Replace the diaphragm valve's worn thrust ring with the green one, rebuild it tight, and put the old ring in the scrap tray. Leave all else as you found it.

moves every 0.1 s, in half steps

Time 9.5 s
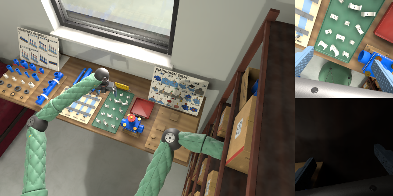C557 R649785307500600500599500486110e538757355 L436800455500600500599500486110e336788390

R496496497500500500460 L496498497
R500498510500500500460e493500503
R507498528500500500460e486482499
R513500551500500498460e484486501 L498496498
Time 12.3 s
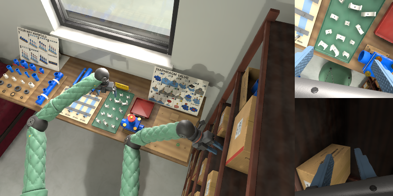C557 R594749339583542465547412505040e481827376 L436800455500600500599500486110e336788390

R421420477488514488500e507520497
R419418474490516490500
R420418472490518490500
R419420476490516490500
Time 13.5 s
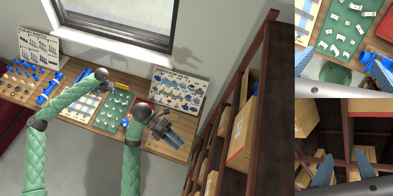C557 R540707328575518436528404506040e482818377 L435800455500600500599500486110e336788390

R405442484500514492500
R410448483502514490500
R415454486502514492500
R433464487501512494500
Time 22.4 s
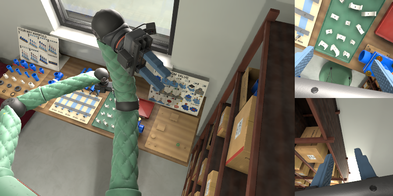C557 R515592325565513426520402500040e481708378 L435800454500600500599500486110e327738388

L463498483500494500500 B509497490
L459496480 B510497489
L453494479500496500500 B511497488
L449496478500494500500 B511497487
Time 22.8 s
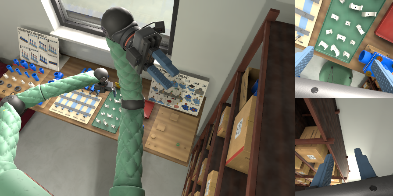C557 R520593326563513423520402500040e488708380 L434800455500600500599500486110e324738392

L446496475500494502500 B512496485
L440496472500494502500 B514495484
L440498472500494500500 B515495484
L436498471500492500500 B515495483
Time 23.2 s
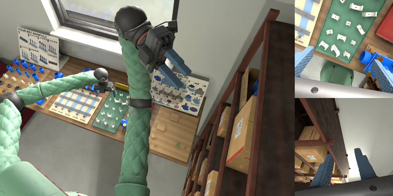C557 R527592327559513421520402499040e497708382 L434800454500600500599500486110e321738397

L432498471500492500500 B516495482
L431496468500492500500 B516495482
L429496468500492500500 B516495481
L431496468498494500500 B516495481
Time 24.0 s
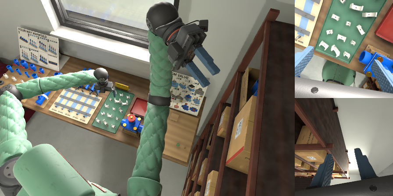C557 R543593328550513414520402497040e520708386 L434800455500600500599500486110e317736408

L435496469500494500500 B515495483
L436496471500494500500 B514495484
L440496472500494500500 B514496484
L448498476500494502500 B513496485
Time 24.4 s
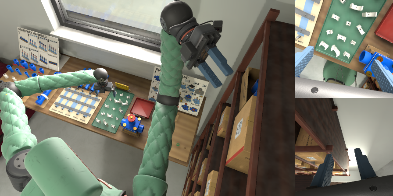C557 R550592327546513412519402496040e530708386 L434800455500600501599500486110e315734411

L451498478500494502500 B512496487
R505498497 L455496479500494500500 B511497488
L457496479500496500500 B510497488
L465496483498496500500 B508497490
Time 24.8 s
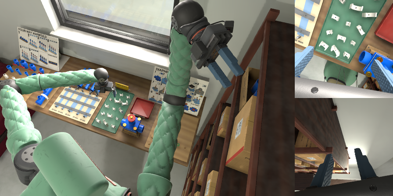C557 R556592327543513411519402495040e538708386 L434800455500600500599500486110e315732414

L470496484 B507498492
L476496485500498500500 B506499494
L480498490 B505499495
L487496493 B504499496
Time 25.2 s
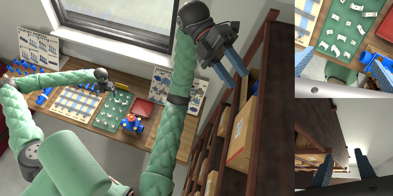C557 R558592326541513410519402495040e542708387 L434800455500600500599500486110e314731415

L495496495
hold
L499496496500498500500
hold
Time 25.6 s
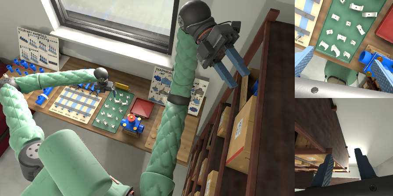C557 R559592326541513410519402495040e543708387 L434800455500600500599500486110e314730416

hold
hold
hold
L520498483500492500460
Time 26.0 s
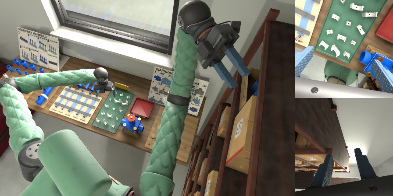C557 R559592327541513410519402495040e543708387 L434800455500600500599500487110e315730416

L543498466500484500460
L569498446502476500460
L587498431502470500460
L598500423500466500460
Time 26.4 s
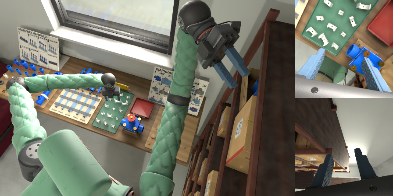C557 R559592326541513410519402495040e543708387 L449800443500600500600500506068e323735421

L601500422500462500462
L599502421500462500500e594536541
L594502424500466500500e595534537
L582502434500470500500e588534529
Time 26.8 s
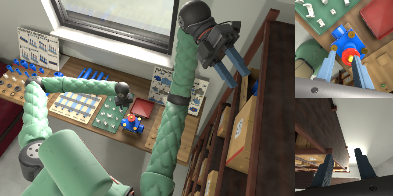C557 R559592327541513410519402495040e543708387 L470801427500600500595500532032e342742429

L563508449500476500500e570532520
L541522465500484500500
L522532480500492500500
L508524491
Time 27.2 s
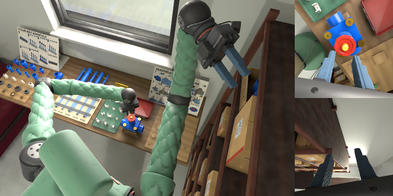C557 R559592326541513410519402495040e542708387 L477806422499600500591501542032e352748432

L503510494
hold
hold
hold
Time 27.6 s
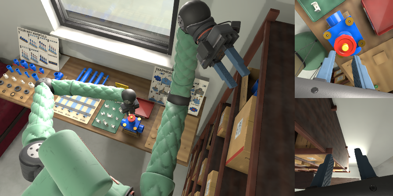C557 R559592326541513410519402495040e543708387 L478808421499600500591500542032e353749431

L500498498
hold
L501496496
hold
hold
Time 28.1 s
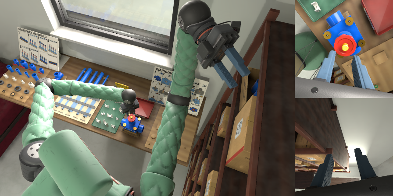C557 R559592326541513410519402495040e543708387 L478807421500600500591500542032e353749431

hold
L502512498
L504526501
L504538501
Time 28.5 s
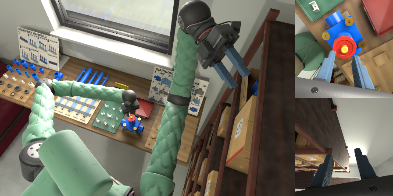C557 R559592326541513410519402495040e543708387 L478812422500600500591500542032e353750431

L502540498
L501542496
L498538498500500498500
L498524498
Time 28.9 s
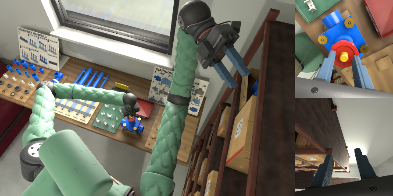C557 R559592326541513410519402495040e542708387 L478820422500600500591500542032e353754430

L500508498500500500476
L503500496
hold
hold
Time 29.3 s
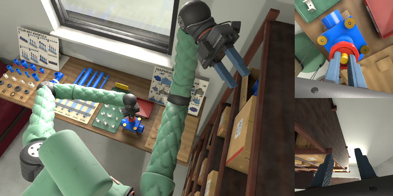C557 R559592326541513410519402495040e543708387 L478821422500600500591500542015e353755429

L501494496
L501480496
L505466495
L519464485
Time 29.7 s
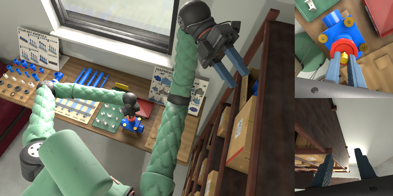C557 R559592327541513410519402495040e543708387 L479817421500600500591500542015e353754430

L536480470
L559502456
L575524447
L585548439
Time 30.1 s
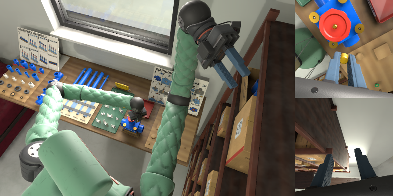C557 R559592326541513410519402495040e543708387 L492820412500600500591501542015e366758432

L587564437
L587572437
L586574435
L585572437
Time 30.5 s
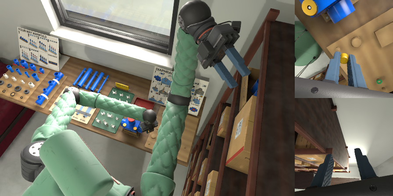C557 R559592327541513410519402495040e542708387 L508833401499600500591501542015e386770430

R499498494 L586572435
L587570437
L583570441
L573564449
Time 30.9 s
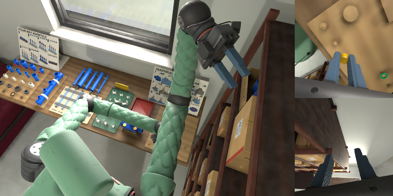C557 R559592326541513410519402495040e542708387 L528851387499600500591501542015e407781424

L557560456
L534554474
L512550488
L503536496
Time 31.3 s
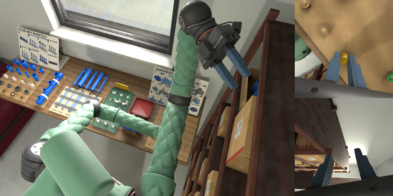C557 R559592326541513410519402495040e542708387 L535863382499600500591501542015e416787418

L498516498
hold
L498500498
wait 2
L500500498500500500515
L500500498500500500509
hold
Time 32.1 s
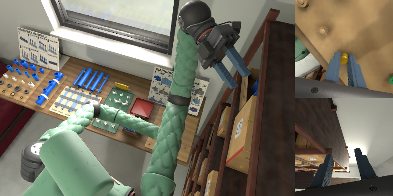C557 R559592326541513410519402495040e542708387 L535864382500600500591500542015e416788417

hold
hold
hold
L498484500
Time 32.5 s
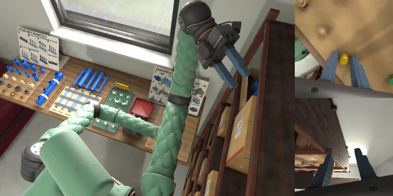C557 R559592326541513410519402495040e542708387 L535864382500600500591500542024e416788417

L498460500
L489442506500500500540
L473440515500500500540
L451440531500500500540
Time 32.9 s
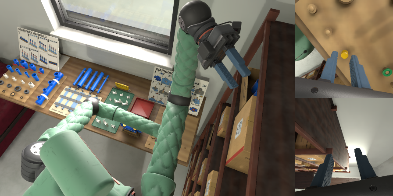C557 R559592326541513410519402495040e542708387 L532855384500600500591500542032e413784421

L430430548500500500540
L415420559500500500521
L409420560
L409418562
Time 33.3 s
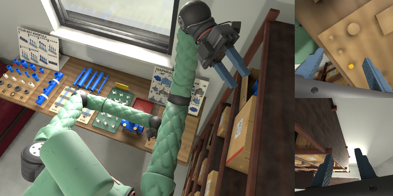C557 R559592326541513410519402495040e542708387 L516839395501600500591499542074e395773428

L409418560
L411418560
L413420559
L411430562
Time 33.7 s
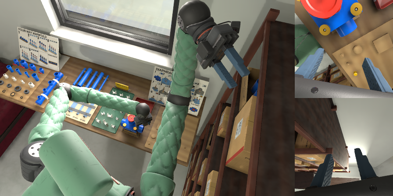C557 R559592326541513410519402495040e542708387 L496822409501600500591499542074e373760433

L413454559
L421478552
L442502536
L467524522
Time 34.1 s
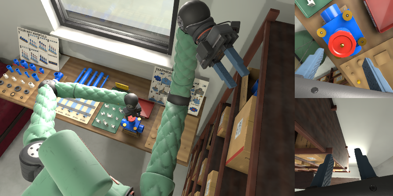C557 R558592326541513410519402495040e542708387 L480817420501600500591499542074e355753431

L486544510
L498542502
L500524498
hold
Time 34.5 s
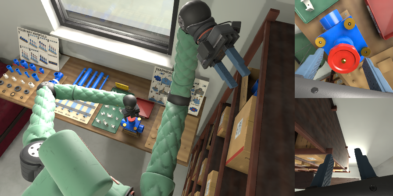C557 R559592326541513410519402495040e543708387 L478824422500600500591500542074e353756429

hold
hold
hold
hold
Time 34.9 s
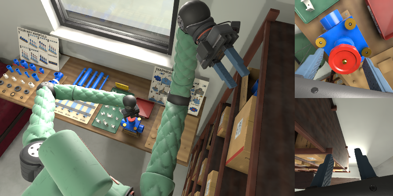C557 R558592326541513410519402495040e542708387 L478825422500600500591500542074e353756429

hold
hold
L503498496
hold
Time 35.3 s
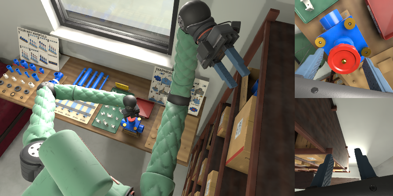C557 R559592326541513410519402495040e542708387 L478825422500600500591500542074e353756429

hold
L501496496
hold
L503496496500500500471
hold
L500498498
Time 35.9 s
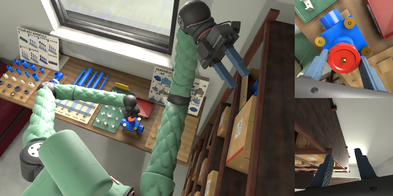C557 R559592326541513410519402495040e542708387 L478825422500600500591500542054e354756429

hold
L500494498
L500480498
L500462498
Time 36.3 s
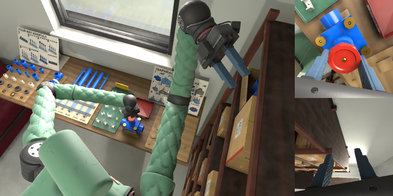C557 R559592327541513410519402495040e542708387 L478823422500600499591500542054e353755429

L505450497502500500500
L515454495502502500500
L538468493500508500500
L565488490500514502500
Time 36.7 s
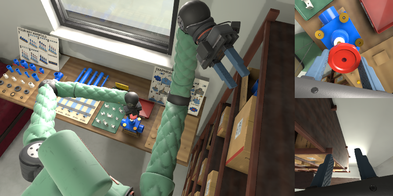C557 R558592326541513410519402495040e543708387 L483815421500600500592500538054e357753432

L594514486500520502500
L615534484500526500500
L619546484502528498500
L620554482502528498500
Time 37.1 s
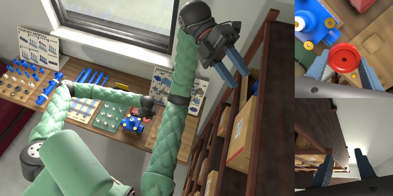C557 R559593327541513410519402495040e542708387 L507824418499600500598501520054e380758435

L616556482500528498500
L615556484500528498500
L615556484502528498500
L617556484502528498500
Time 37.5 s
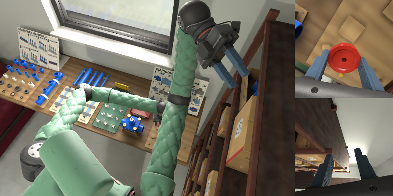C557 R559592326541513410519402495040e542708387 L529835416499600500600501502054e406764433

L617558484500528498500
L619558484500530500500
L619558484502530498500
L615556484502528498500
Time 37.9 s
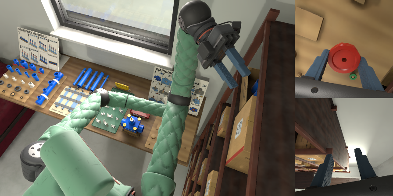C557 R559593326541513410519402495040e542708387 L557849412499600500598501478054e431768426

L594550486500522498500
L571546489500518498500
L540548495
L517550497500506498500e533532466
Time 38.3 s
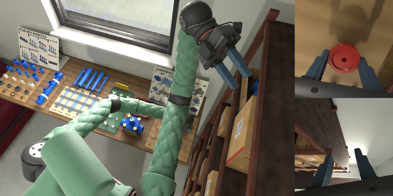C557 R560593326541513410519402495040e542708387 L571859410499600500595500468054e448771418

L500534500
L496514499
hold
hold
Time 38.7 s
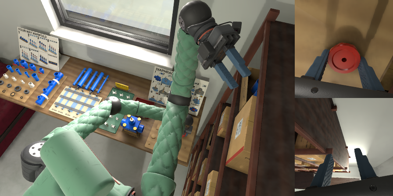C557 R559592326541513410519402495040e542708387 L571863410500600500594500467054e449774416

L498500500500500500515
L498500498500500500514
hold
hold
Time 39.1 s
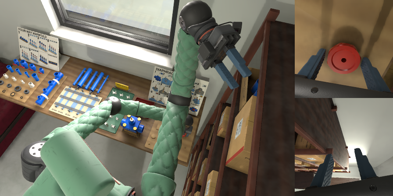C557 R559593326541513410519402495040e542708387 L571864410500600500594500467068e449774415

L498492500
L496472499
L494450501500500500465
L478446506500504500500
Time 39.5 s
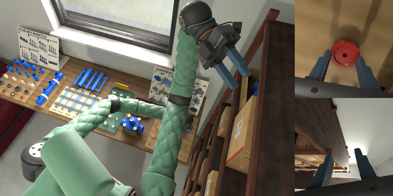C557 R559593326541513410519402495040e542708387 L570858410500600500594500467036e448772417

L455454512500510500500
L422460524500516500500
L396460531500522500500
L381458536500524500500e392476544
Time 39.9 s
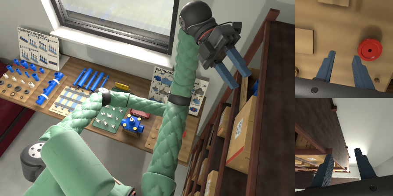C557 R559593326541513410519402495040e542708387 L556851415500600500590500457033e433766426

L372454539500526502500e384474541
L371456536500526502500
L375456537500526502500
L375456537500528502500
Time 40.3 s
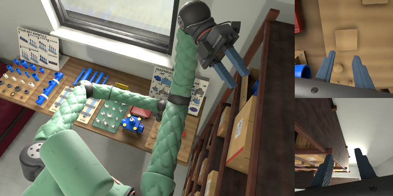C557 R559592326541513410519402495040e542708387 L526840424501600501579500439033e407758435

L373456537500528502500
L377456535498526502500
L376456539498526502500
L374462539500528502500
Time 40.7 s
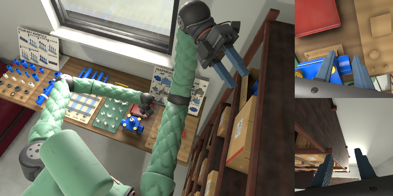C557 R558592326541513410519402495040e542708387 L500831433500600500565500424033e380749438

L375470533500526502500
L387484515500524500500
L400494499500520500500
L429510488500514502500
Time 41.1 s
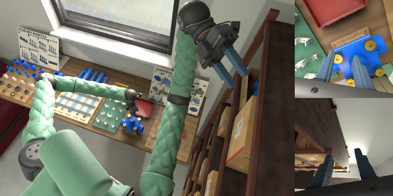C557 R558592326541513410519402495040e542708387 L477829436501600500552500414033e356742435

L456524487500510502500
L480540490
L495550495
L500536498
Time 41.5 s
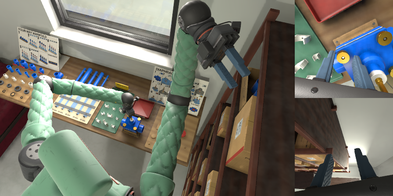C557 R559592326541513410519402495040e543708387 L473838435500600500549500413033e352745433

L500514498
hold
hold
hold
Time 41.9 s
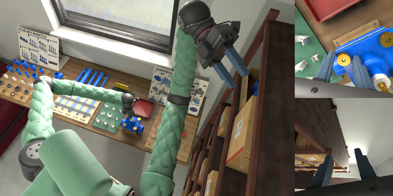C557 R558592326541513410519402495040e542708387 L472839435500600500549500413033e352746432

hold
L503498496500500500482
hold
L500496498
